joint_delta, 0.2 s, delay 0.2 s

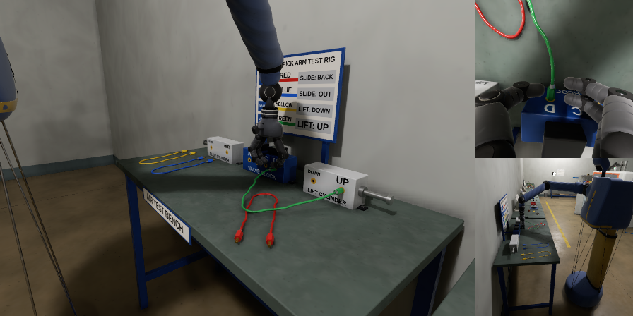R joints 92 41 -114 81 -67 5 38, 860 -366 64, 0 0 -100, -5 100 0, 32, tips 0 -27 159, 15 26 160, -15 30 160. Torso joints 848. Base. Camera 201 -1026 336, 60 76 -25, 79 -62 0

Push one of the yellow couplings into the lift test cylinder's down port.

R518482509562480488550498t500499500i500500500m500496500 T502 B500500500
